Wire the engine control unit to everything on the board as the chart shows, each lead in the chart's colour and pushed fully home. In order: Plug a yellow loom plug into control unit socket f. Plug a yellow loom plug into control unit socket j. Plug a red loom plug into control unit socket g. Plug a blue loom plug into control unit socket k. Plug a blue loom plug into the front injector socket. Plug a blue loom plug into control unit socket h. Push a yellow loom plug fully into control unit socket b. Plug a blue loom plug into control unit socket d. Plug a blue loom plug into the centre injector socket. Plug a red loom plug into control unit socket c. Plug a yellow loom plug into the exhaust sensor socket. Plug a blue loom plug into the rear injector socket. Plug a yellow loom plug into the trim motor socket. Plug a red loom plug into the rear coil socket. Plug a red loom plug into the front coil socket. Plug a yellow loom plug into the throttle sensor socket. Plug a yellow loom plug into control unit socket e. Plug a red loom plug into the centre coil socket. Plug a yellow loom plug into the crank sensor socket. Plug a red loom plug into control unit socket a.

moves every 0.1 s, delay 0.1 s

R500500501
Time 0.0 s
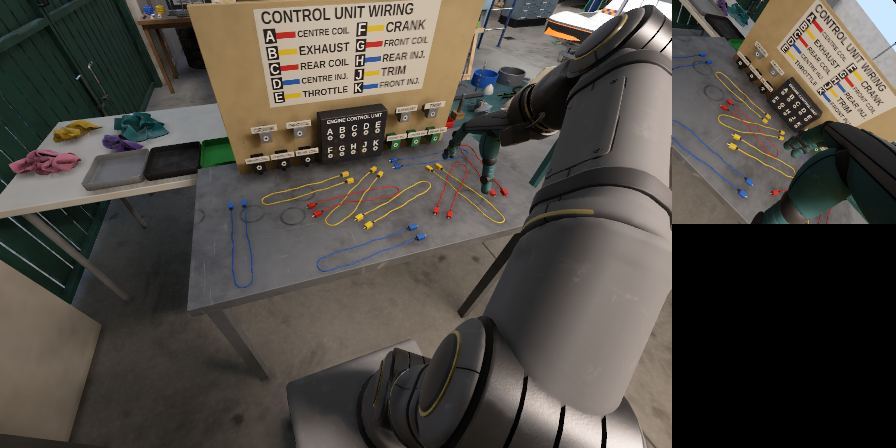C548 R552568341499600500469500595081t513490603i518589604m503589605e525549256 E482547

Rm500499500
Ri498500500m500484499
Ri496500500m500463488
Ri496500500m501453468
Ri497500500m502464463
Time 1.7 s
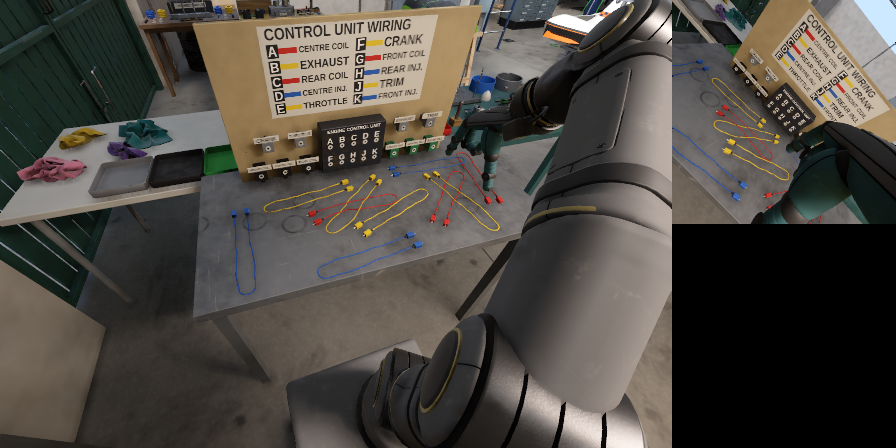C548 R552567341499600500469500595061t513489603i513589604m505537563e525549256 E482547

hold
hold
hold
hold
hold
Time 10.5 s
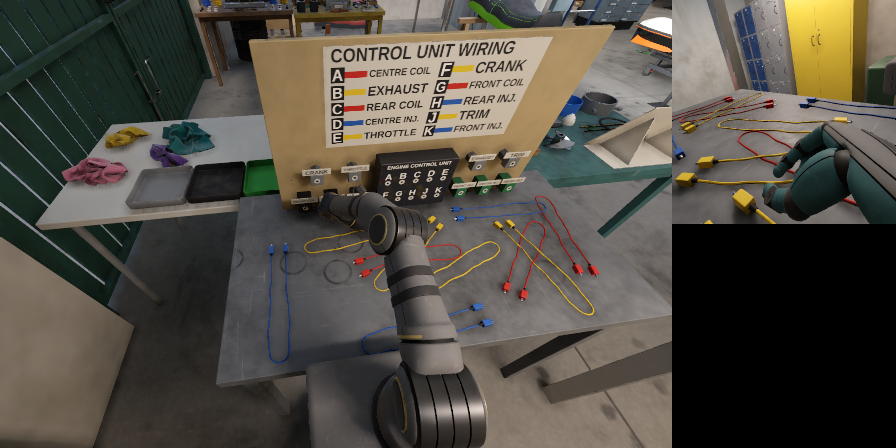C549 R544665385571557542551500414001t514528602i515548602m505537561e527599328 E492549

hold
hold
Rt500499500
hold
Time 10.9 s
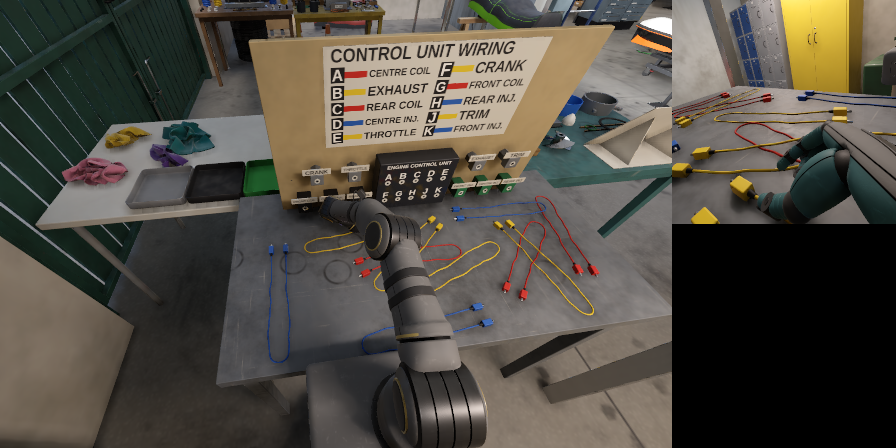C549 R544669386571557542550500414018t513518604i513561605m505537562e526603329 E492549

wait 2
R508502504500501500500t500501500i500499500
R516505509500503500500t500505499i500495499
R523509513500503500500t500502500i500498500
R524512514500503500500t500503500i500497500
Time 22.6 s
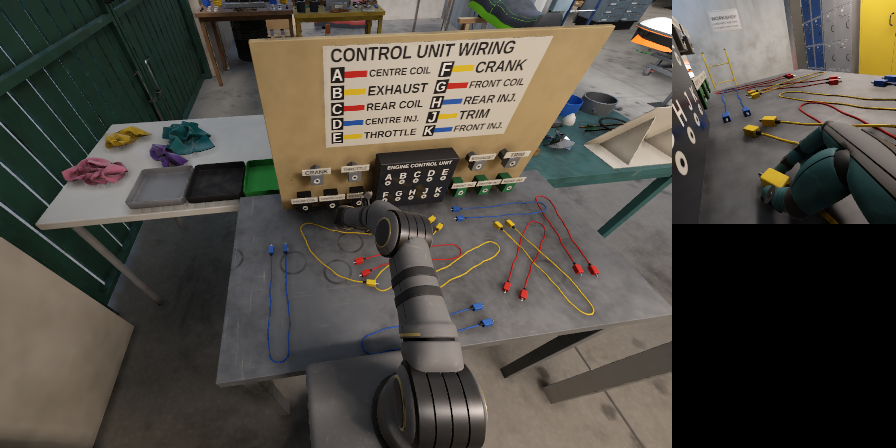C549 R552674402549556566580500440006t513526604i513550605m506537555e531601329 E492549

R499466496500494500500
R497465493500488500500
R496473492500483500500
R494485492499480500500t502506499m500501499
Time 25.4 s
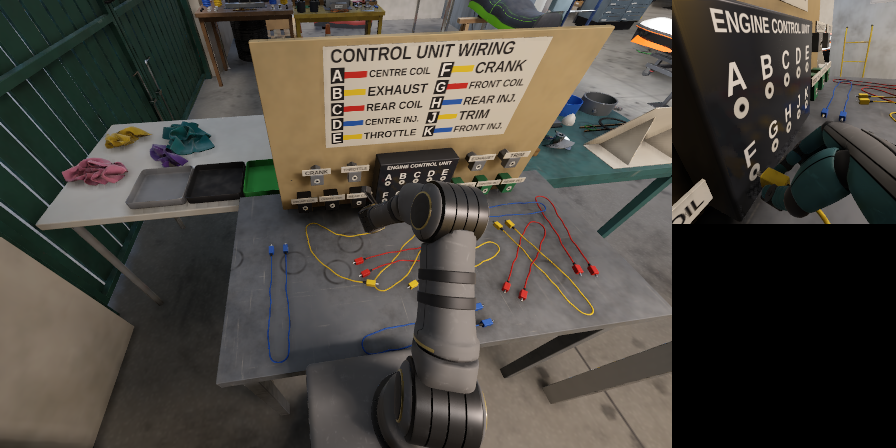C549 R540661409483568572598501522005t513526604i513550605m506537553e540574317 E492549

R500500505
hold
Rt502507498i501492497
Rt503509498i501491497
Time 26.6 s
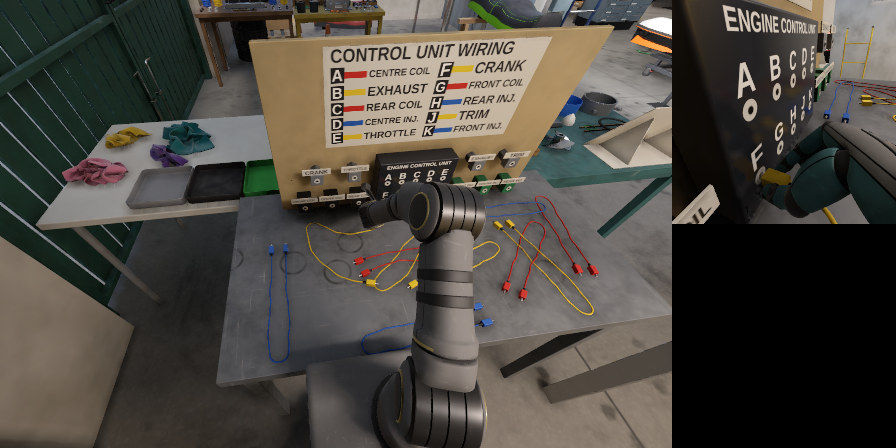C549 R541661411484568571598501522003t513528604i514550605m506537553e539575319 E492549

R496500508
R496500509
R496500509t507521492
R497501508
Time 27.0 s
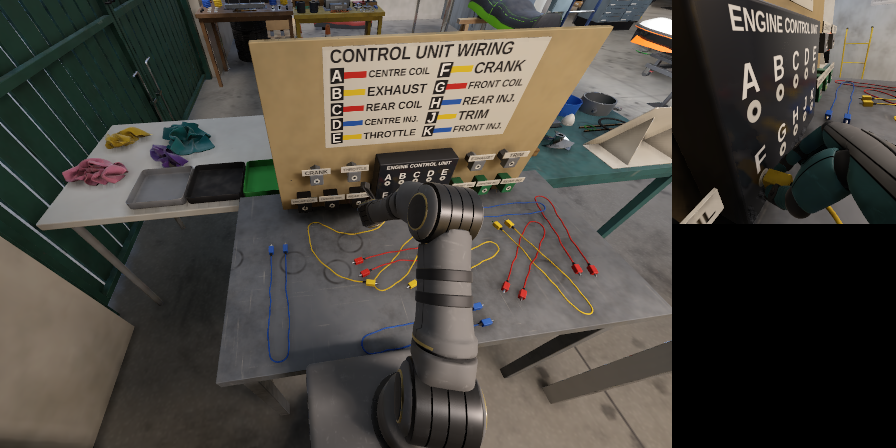C549 R540661413484569571598501521003t511529603i514550605m506538553e539576319 E492549

R498500507
hold
hold
R498500501
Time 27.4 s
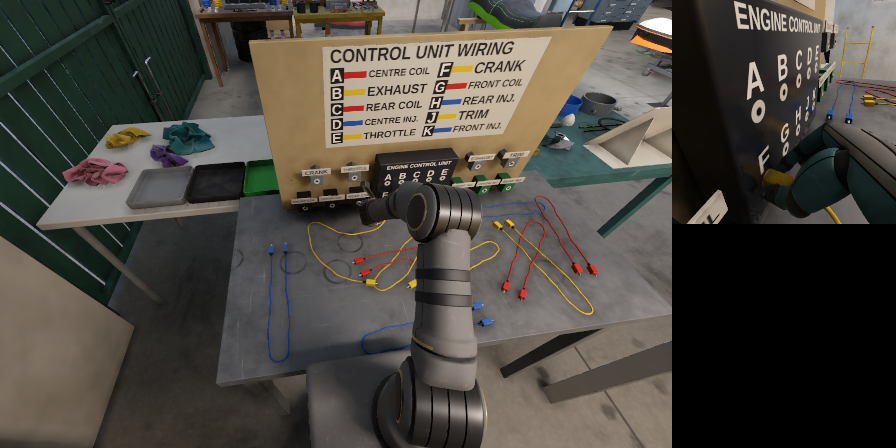C549 R540661414484569571598501521003t511528603i514550605m506538553e539576320 E492549

R499500496t506516494i503482493
R499500496t502505498i501494498
Rt498499500i499500500
Rt497498500i497501500
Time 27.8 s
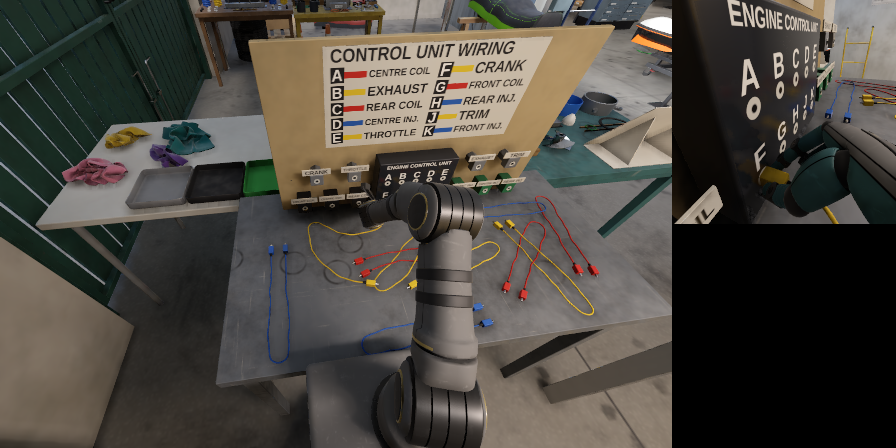C549 R540662412484568571598501521004t514528604i517551606m506538553e539575319 E492549

Rt498498500i499501499
Rt499497500i499501499
Rt500494500i499504499m500499501
Rt501492500i499508499m500499504
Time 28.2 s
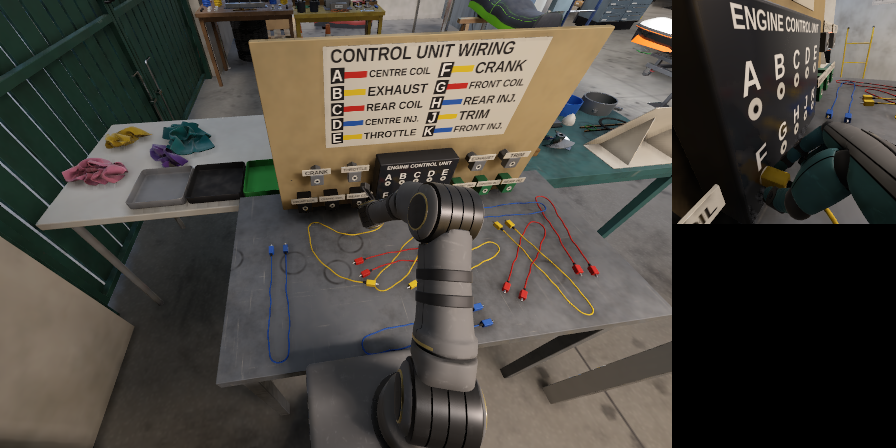C549 R540661412484568571598501522009t511525604i514554605m506538553e539575319 E492549

Rt501493501i498508500m500500505
Rt501496501i499504500m499500505
Rm499500505
Rm500499504
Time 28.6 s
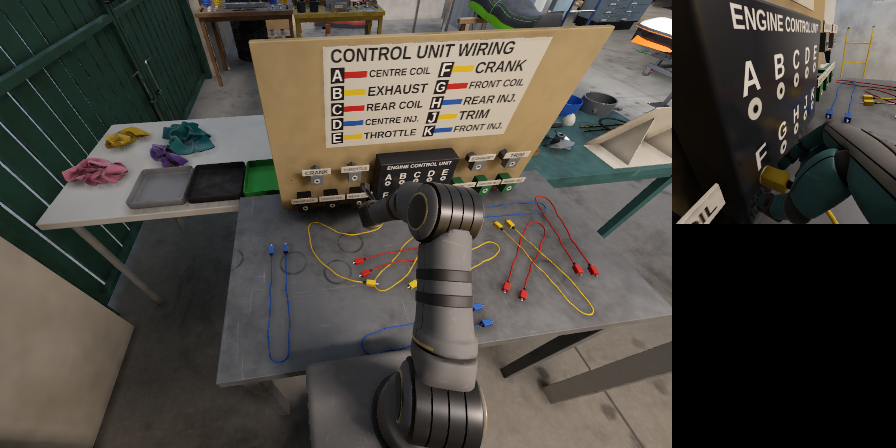C549 R540661412484568571598501522019t512518604i512562605m505537558e539575319 E492549

Rt501500500m500500502
Rm500500502
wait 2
R501493493501500500500
R504486486502501501500
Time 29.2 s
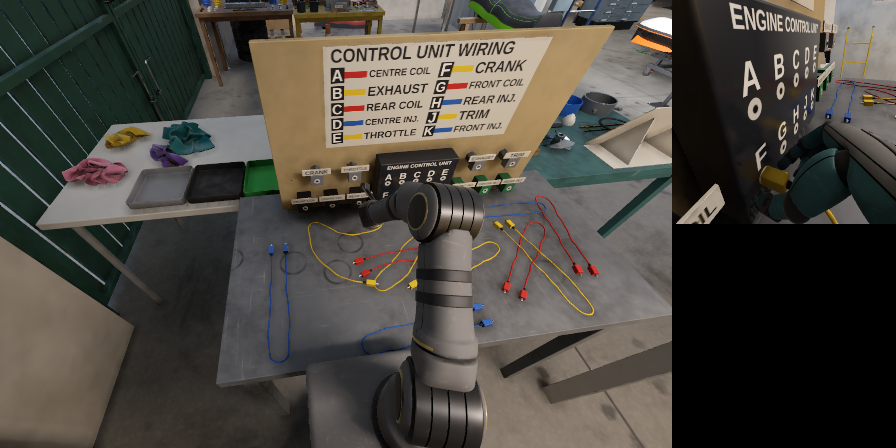C549 R540661412484568571598501522019t513518605i513562605m505537562e539575319 E492549

R511480475503507501500
R519480469503514501500
R527486470503522500500
R531494476502527500500
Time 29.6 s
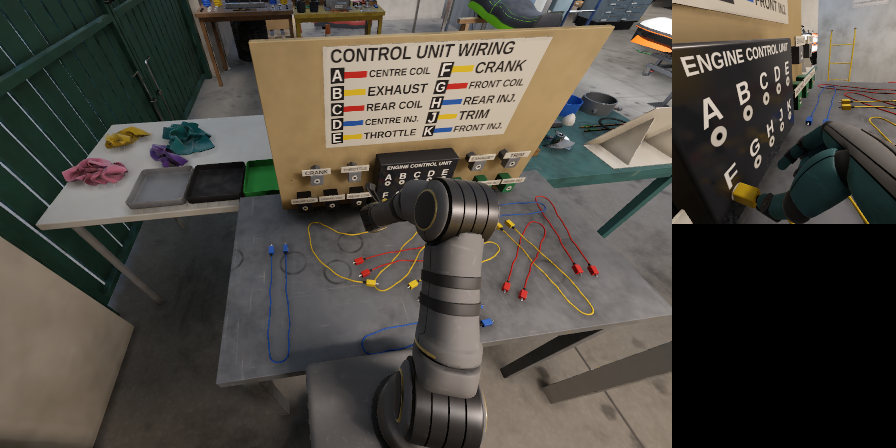C549 R545654403491565575599501511019t513518605i513562605m505537562e539569313 E492549

R533502481502530499500
R533505484502531499500
R533506484502531499500
R533506485503531499500
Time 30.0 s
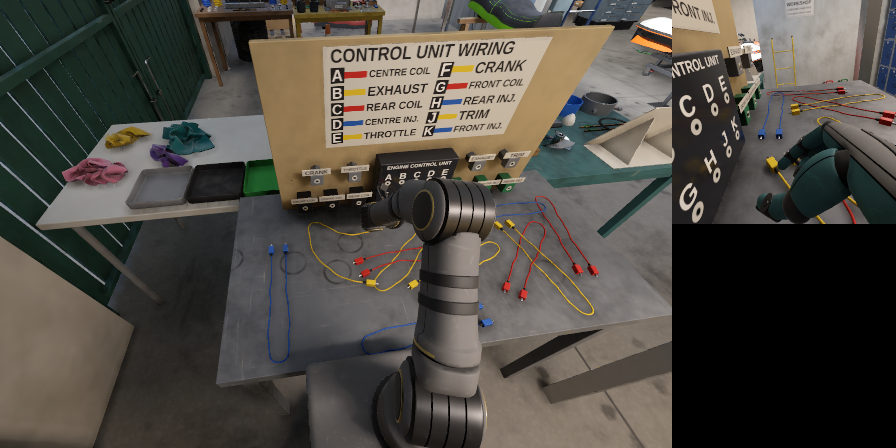C549 R558654396519563575597501475019t513518605i513562605m505537562e539569314 E492549

R533508485503531498500
R533511487502530498500
R530518490502526498500
R525525494502520498500
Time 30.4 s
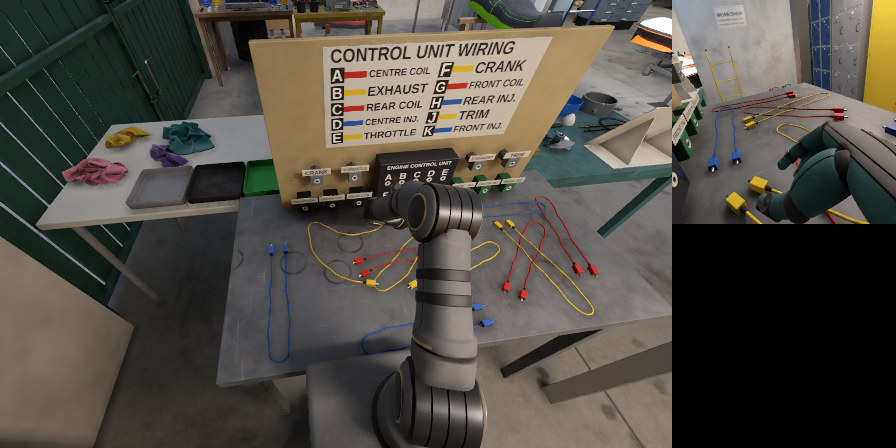C549 R571658390548560564580501440019t513518605i513562605m505537562e539576319 E492549

R516527498502512498500
R508523500502505498500
R503514501
hold
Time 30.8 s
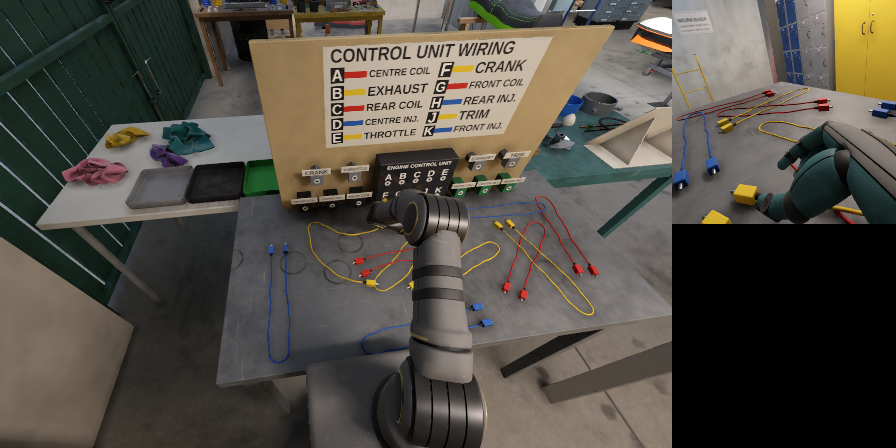C549 R577667389558557558570500429019t513518605i513562605m505537562e540586325 E492549

hold
hold
R507503505500498500500
R513507511500495500500
R518512515500493500500
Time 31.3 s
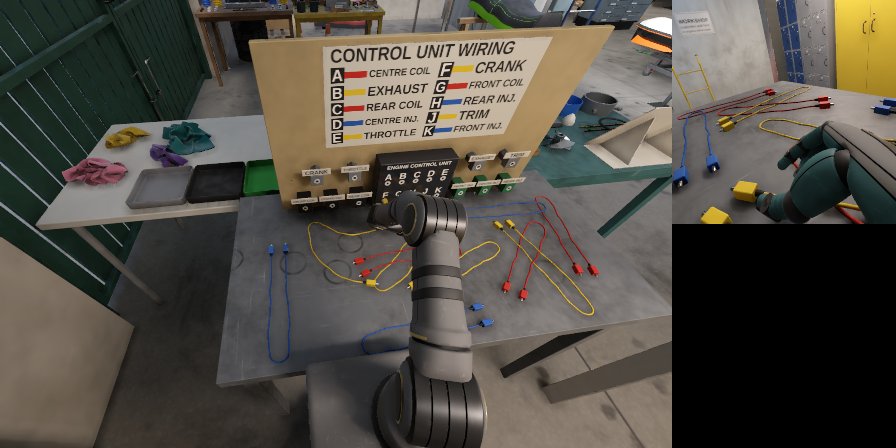C549 R577668390558557559571500430019t513518605i513562605m505537562e540588325 E492549

R518514516500493500500t500503500i500498500
R515515513500495500500t500502500i500499500
R510513509t501508498i501494499m500500499
R505508505t500502500i500497500m500500501
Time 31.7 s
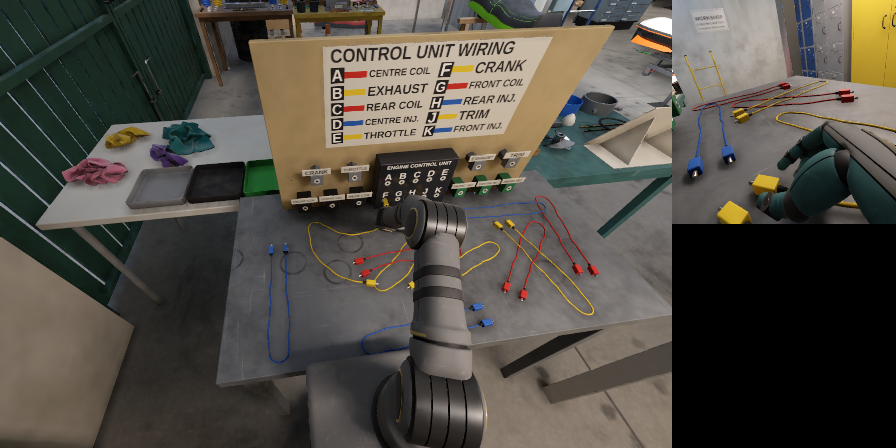C549 R583673395553557563576500435017t513519605i513561605m505537562e542593327 E492549

Rt500505499i500496499m500500499
Rt499498501i499501501m500500501
Rt500501500i500499500
Rt500506499i501494499m500500499
Rt500511497i501489497m500500497
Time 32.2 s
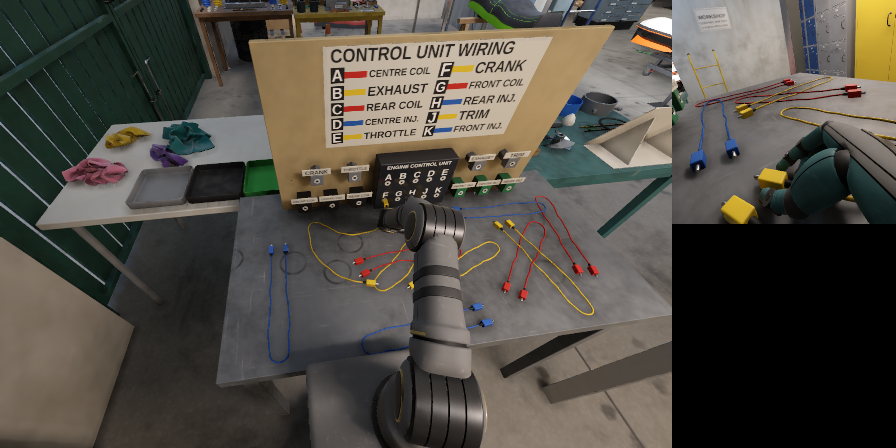C549 R584675397553557563577500436012t513523604i513558605m505537562e543595327 E492549

Rt500508498i501492498
Rt500503499i500497499m500500497
Rt500503500i500496500m500500497
Rt500504499
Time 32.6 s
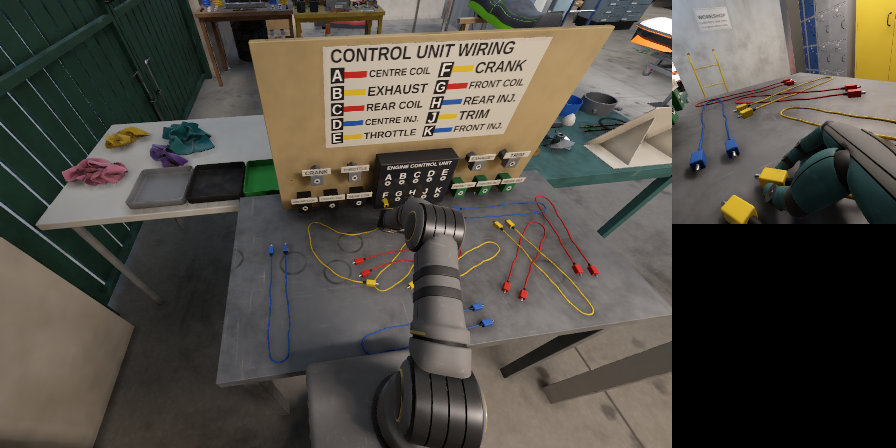C549 R584675396553557563577500436004t513528603i513552604m505537559e543595327 E492549

R500500500i501495499m500500497
Rt501507498i501493498
Rm500500498
Rm500500498
Rt500508498i501493498m500500498
Rm500501498
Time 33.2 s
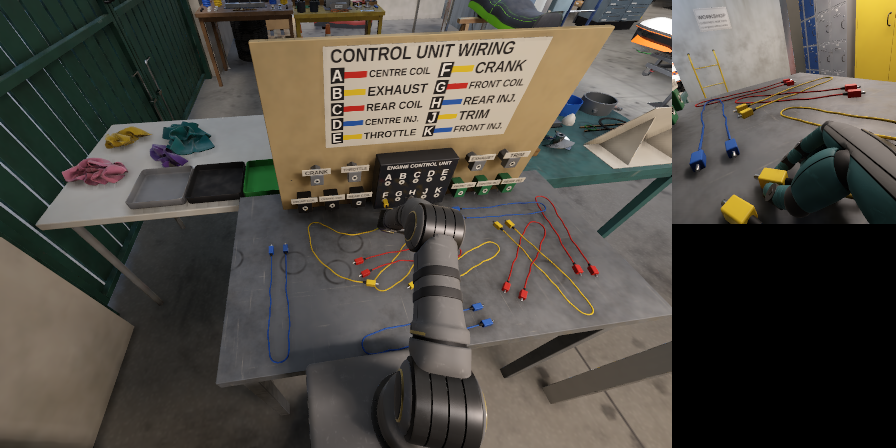C549 R584675397553557563577500436003t513528603i513552604m505537554e543595327 E492549

Ri501492498
Rt500508498
Rt500509497i501491497
Rt501510497i502490497
hold
Ri502489497
Rt500511497
Ri501489496
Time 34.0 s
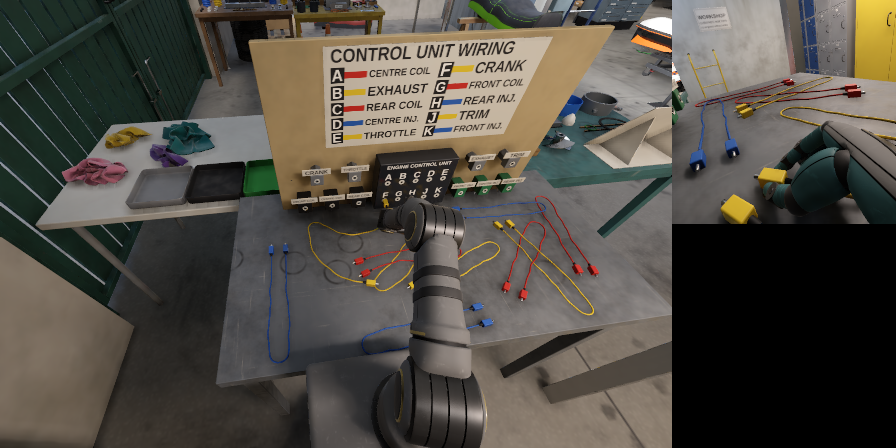C549 R584675396553557563577500436003t513529604i514551605m505538553e543595327 E492549

hold
Rt501512496i502488496
R501496499t502518493i503483493
R501487498t502523489i504478489
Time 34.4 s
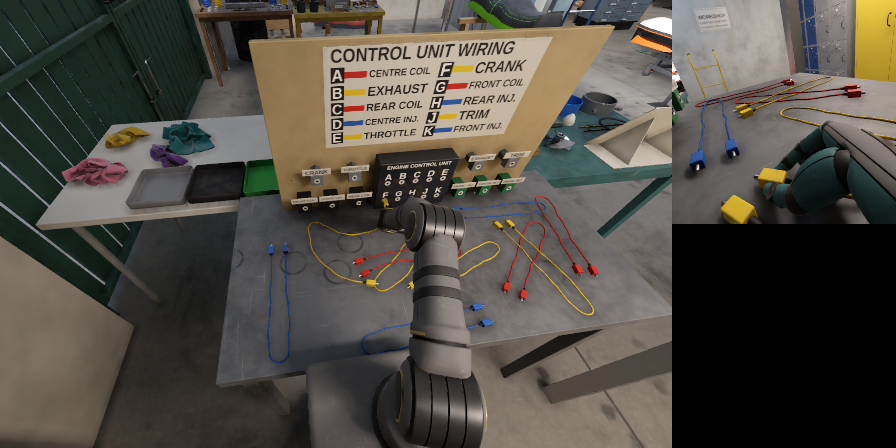C549 R584675396553557563577500436003t513529604i514551605m505538553e543595327 E492549

R502473494500502500500t502524489i504477489e506479492
R504460488500505500500i504476489
R506454480500508500500
R509454472500510500500
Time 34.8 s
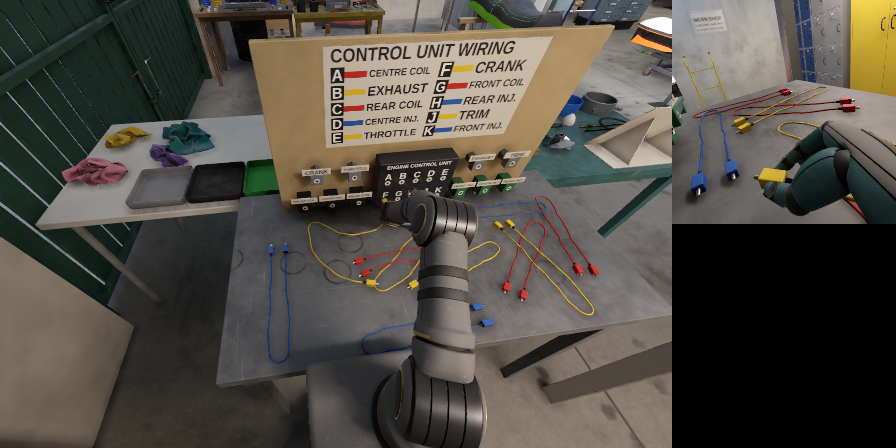C549 R586662392556557561574501432002t512530604i514551605m505538553e545585323 E492549

R511461464500513500500
R513471456500516500500
R514484451499518500500
R515497448499519500500t505523489
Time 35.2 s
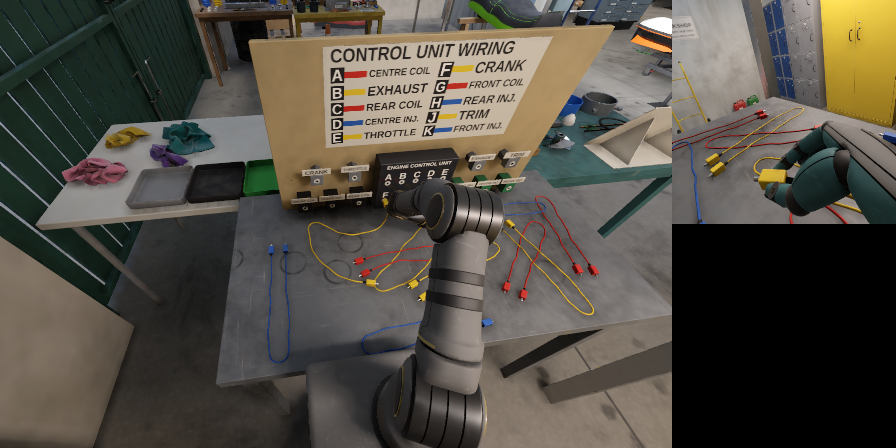C549 R590651379564557552563501422002t511530603i514551605m505538553e546575318 E492549

R516508448499520500500
R516518449500519500500
R515526452500518500500
R513532455500517500500
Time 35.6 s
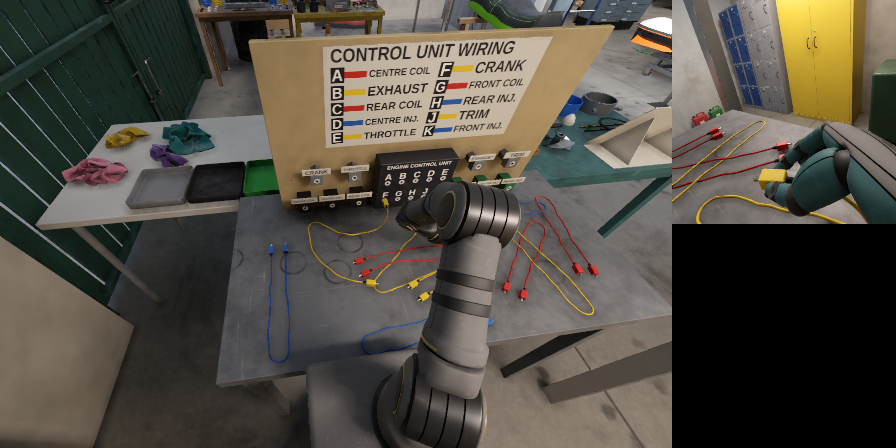C549 R596654360574557536543501410002t512530603i514551605m505538553e548572314 E492549

R512536461499515500500
R509538467499512500500t506523490
R507536476500509500500
R504529485
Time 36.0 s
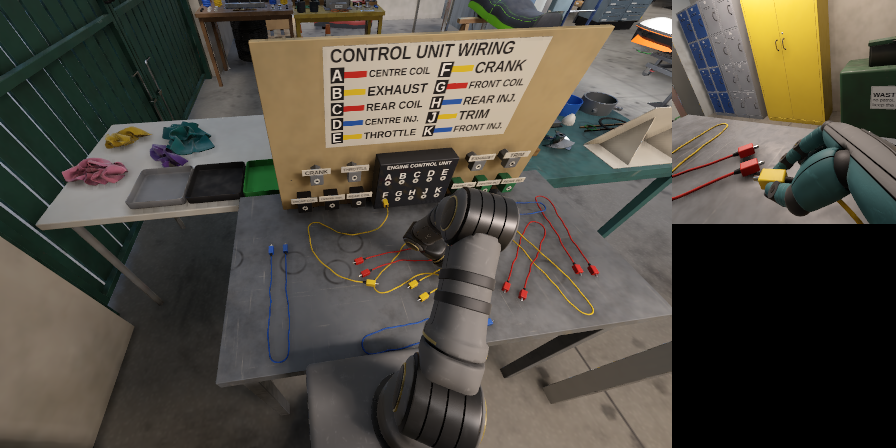C549 R600668346580557522526500404002t513530603i514551605m505538553e552577317 E492549

R502520492500503500500t502513495i501486494
R501510497t499501500i500499500
Rt498499500i500501500
Rt499499500i501502500
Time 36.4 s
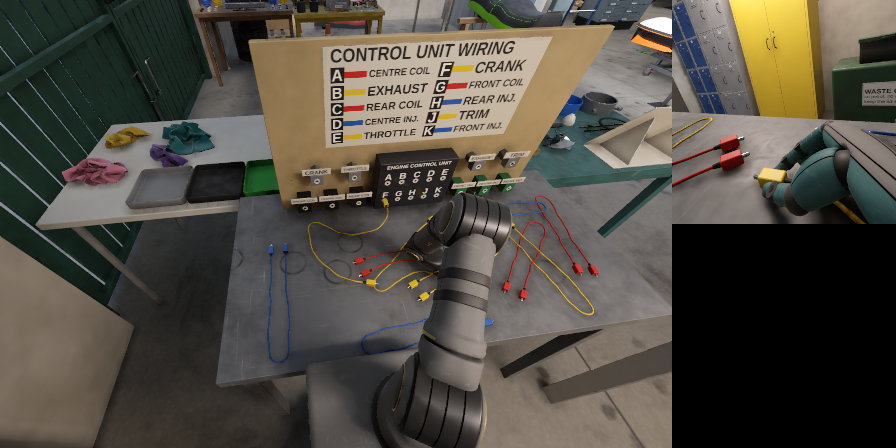C549 R601675342581556519522500403005t513528604i514552605m505538553e554583320 E492549

Rt499499499i501502500
Rt499498500i500502500
Rt499490500i500508500m500499503
Rt499488500i499508500m500499506
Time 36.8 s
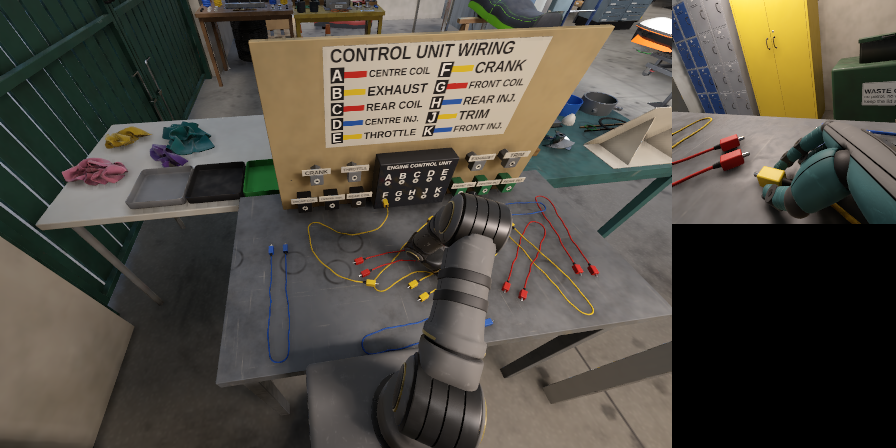C549 R601675342580556519522500403009t513525604i514556605m505537553e554583320 E492549

Rt500488500i499505500m500498506
Rt500491500m500500505
Rm500500504
Rt500501501
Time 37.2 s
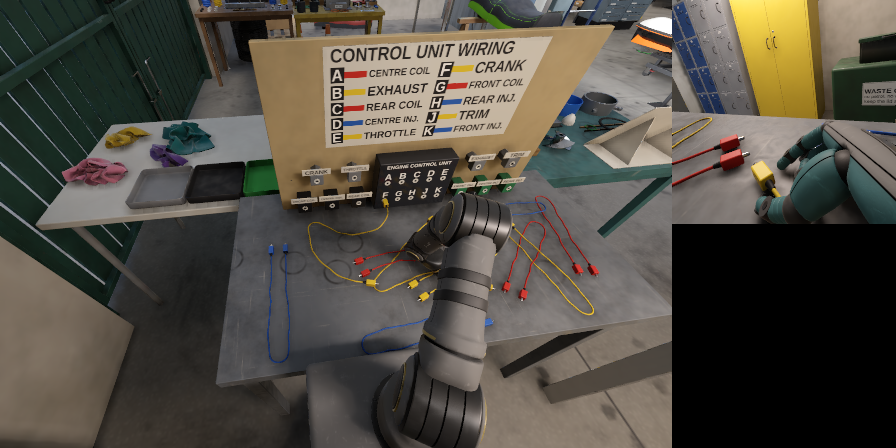C549 R601675343580556519523500403022t513514604i513561605m505536560e554583320 E492549

Rt500504501m500500502
hold
Rt499504500
Rt499503500
